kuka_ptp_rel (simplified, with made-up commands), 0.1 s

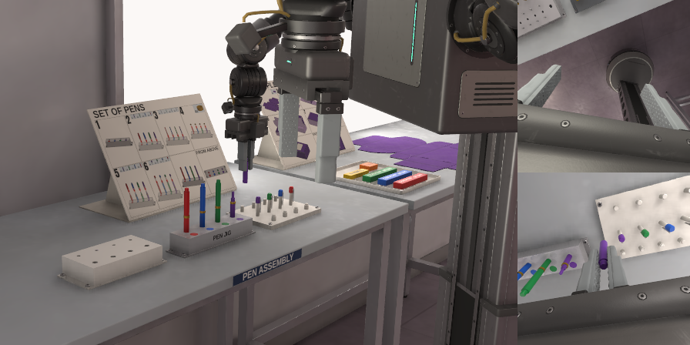R joints 67 101 -105 115 -54 -11 -24, 210 -598 1007, 0 0 -100, -83 -56 0, 11. L joints -31 134 26 119 -60 25 148, 435 414 1271, 0 0 -100, 0 -100 0, 110. Torso joints 936. Base. Camera 730 1197 1465, -29 -93 -25, -96 29 3

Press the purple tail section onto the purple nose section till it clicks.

R: PTP_REL {A1 0.36, A2 -2.10, A3 1.79, A4 2.69, A5 -2.82, A6 -1.21, A7 4.95}
R: GRIP(0.5)
L: PTP_REL {A1 -0.03, A2 0.01, A3 -0.01, A4 -0.05, A5 0.01, A6 0.01, A7 -0.04}
